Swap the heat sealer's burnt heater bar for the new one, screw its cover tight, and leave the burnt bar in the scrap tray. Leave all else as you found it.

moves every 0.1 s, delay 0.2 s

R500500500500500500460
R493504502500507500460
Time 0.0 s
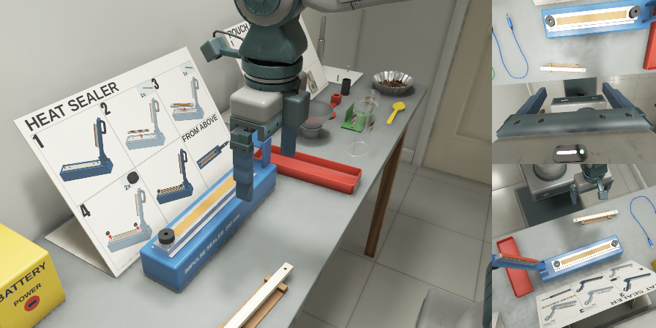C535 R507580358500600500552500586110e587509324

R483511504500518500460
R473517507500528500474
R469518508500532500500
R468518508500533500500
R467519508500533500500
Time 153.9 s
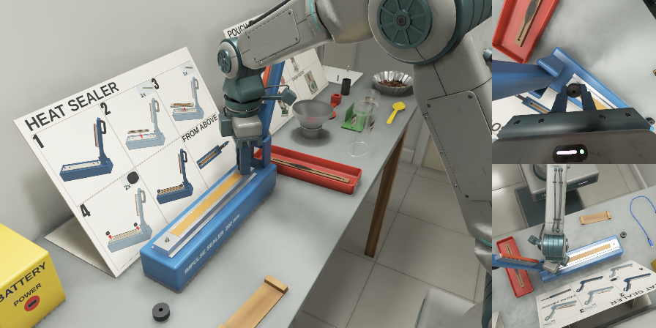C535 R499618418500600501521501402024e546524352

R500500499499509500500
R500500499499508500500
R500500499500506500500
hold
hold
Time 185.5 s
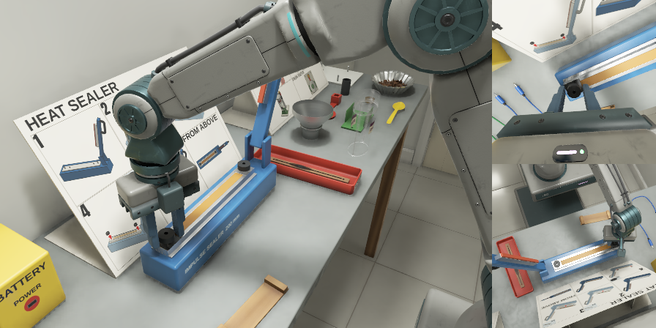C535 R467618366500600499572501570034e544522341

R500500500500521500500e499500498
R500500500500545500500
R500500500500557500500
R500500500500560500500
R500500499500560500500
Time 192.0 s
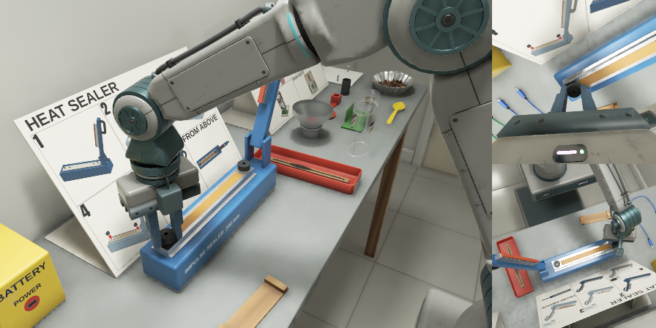C535 R468618366500600499588501547025e544522340

R501500501499560500500
R502500501499560500500e497501494
R502500501500560500500
R502500501500560500500
R502500501500560500500
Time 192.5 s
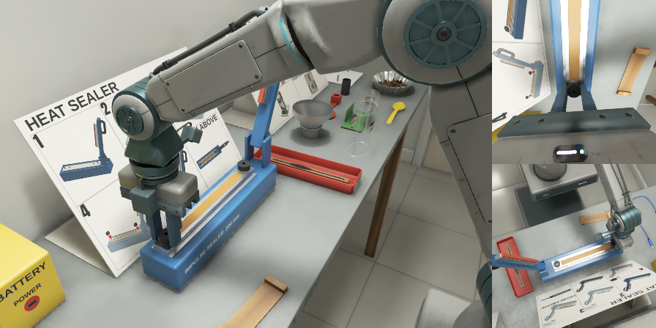C535 R468618366499600499585500448025e542522335

R502500501500557499500
R502500501500537499500
R502500500500512499515
R502500500500480500510
R501500500500455500500
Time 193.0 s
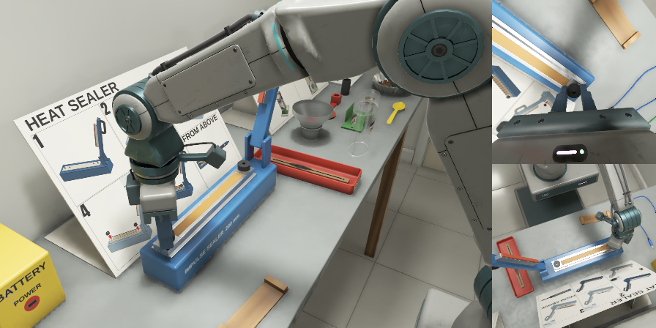C535 R468618367499600500517500402030e540523330

R500499500500442500500
R500499500500440500500
R500499500500441500500
R500500500500441500500
R499500500500440500500
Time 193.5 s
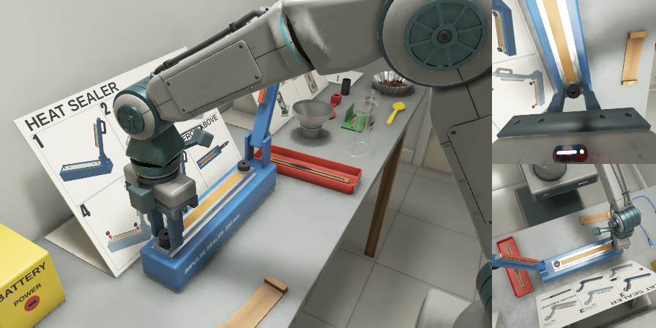C535 R468618367499600499583500445034e541522334

R499501500500440500500
R500500500500440500500
R500500500500440500500
R501500501500440500500
R500500501500445500500
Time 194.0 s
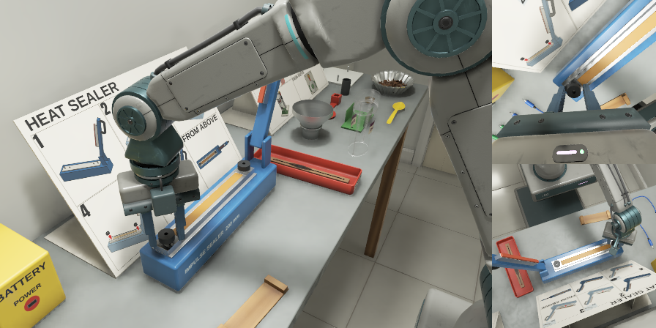C535 R468618366500600499590500544034e543522339

R500500500500464500500
R500500500500485500500
hold
hold
hold
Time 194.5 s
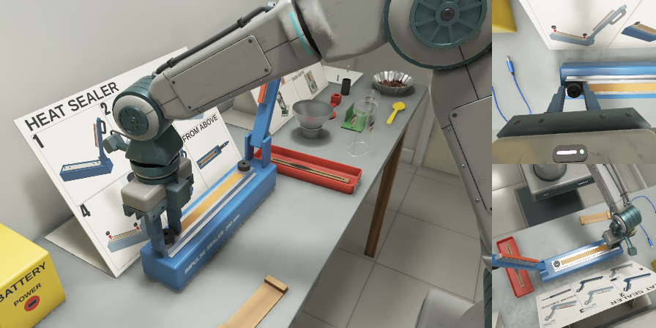C535 R468618366500600500545500589034e544522343

R500499500500523500466
R500499500500546500500
R500499500500559500500
R500500500500558500500
R500500501500546500500
R500500501500533500500
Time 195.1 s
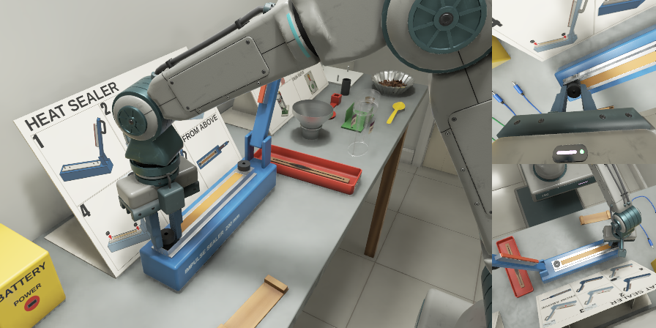C535 R468618366500600499577500564025e543522341

R500499501500526500500
R500499501500525500500
R500499501500525500500
R500499501500523500500
R500499501500518500500
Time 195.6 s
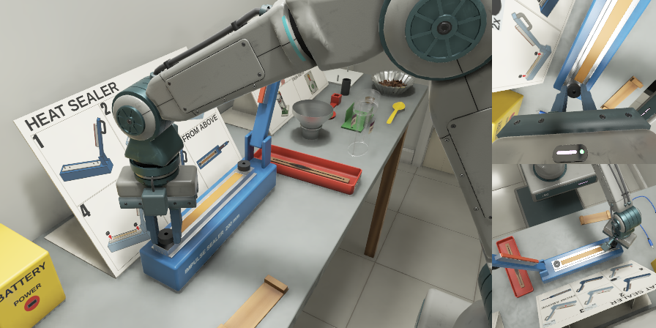C535 R468618366500600499600500498024e542522337

R500499501500513500500
R500499500500510500500
R500499500500510500500
R500499500500510500500
R500499500500510500500
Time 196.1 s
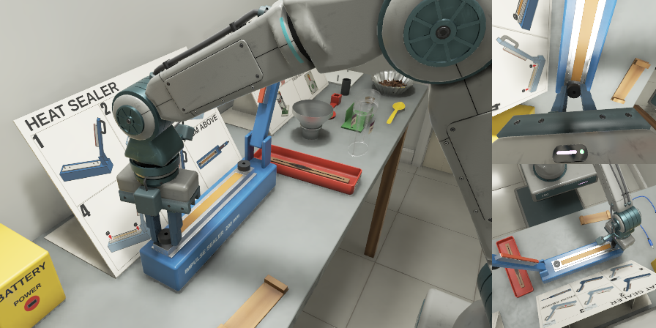C535 R468618367500600499596500471024e542522336

R500499500500510500500
R500499500500510500500
R500500500500498500500
hold
hold
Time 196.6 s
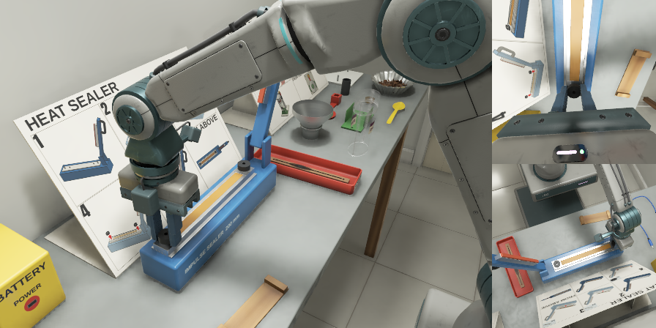C535 R468618367499600499591500458024e541522335

hold
hold
R500500500500498500516
hold
R500500500500499500500
hold
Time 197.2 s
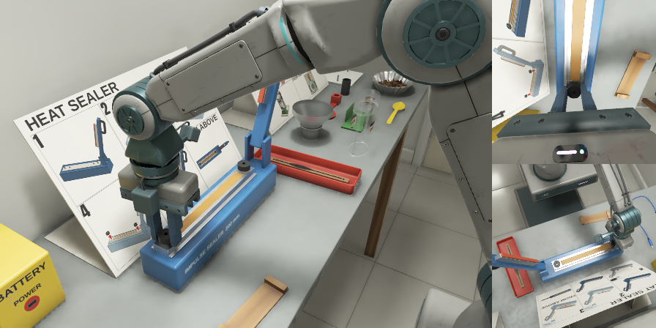C535 R468618367499600499592500462039e541522335

R500498500
R501491500
R502484499
R505479495
R509477489500500500530
R516473481
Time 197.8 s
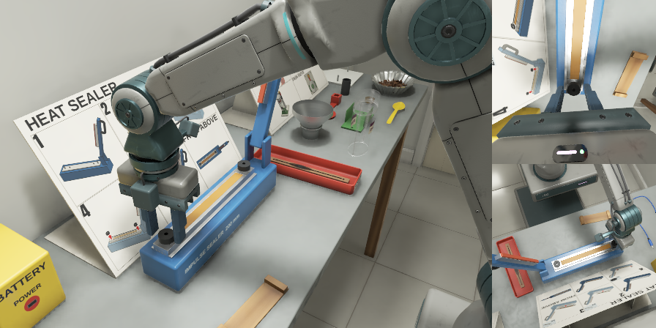C535 R468615366499600499593500462040e543522335

R521471475
R525473471
R524476471
R522479474
R518482479
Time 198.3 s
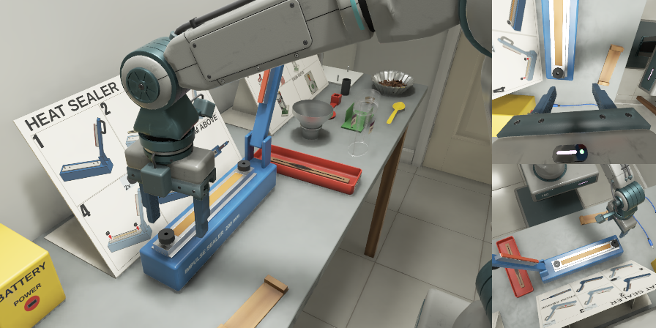C535 R476602357499600499593501462070e556515330

R514485484
R509489489
R505494495
hold
R500500500
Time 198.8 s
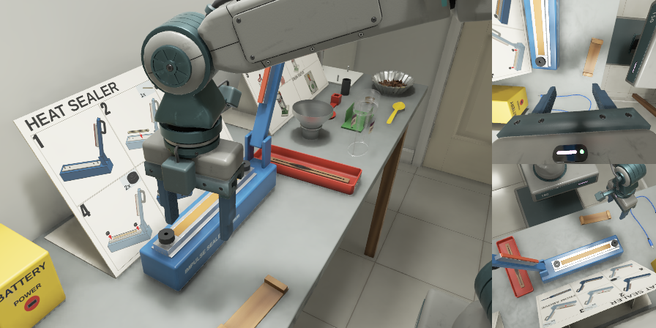C535 R485593347499600499593501462070e568512327

hold
hold
hold
hold
hold
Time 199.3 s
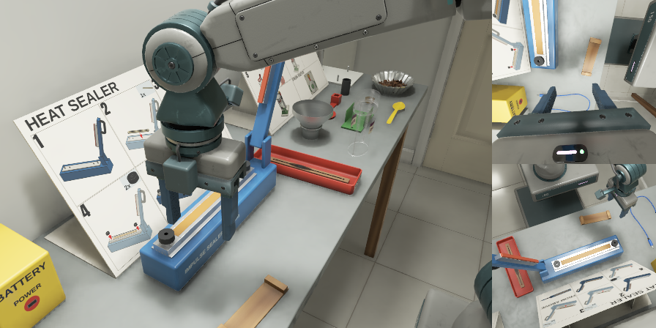C535 R485593346499600499593500462070e568512327

hold
hold
hold
hold
hold
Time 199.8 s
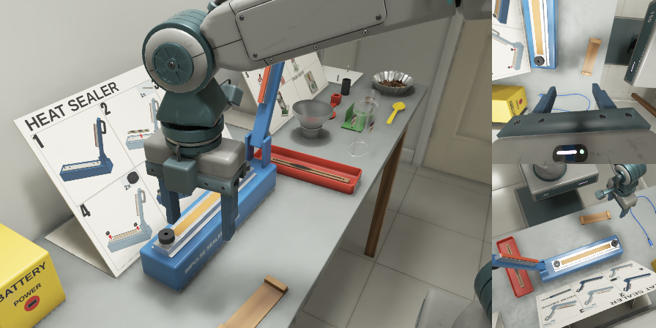C535 R485593346499600499593500462070e568512327

done
